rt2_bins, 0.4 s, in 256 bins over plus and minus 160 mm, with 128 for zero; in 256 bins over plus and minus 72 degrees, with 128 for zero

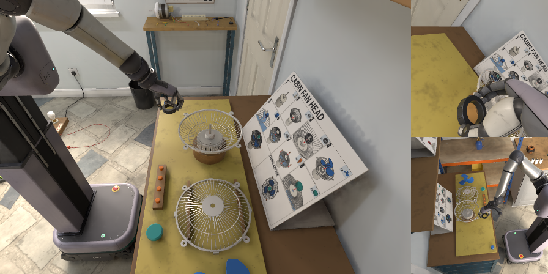R 493 -39 163, 0 1 -100, 100 6 0, 43, tips 13 12 105, 21 67 105, 5 68 105, -8 35 48. Base. Camera 580 -679 630, 5 72 -69, 100 -5 1

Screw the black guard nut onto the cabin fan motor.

0 152 92 130 128 128 125 166 128 128 128 128 128 128 128 128 128 128 129 127 128 128 128
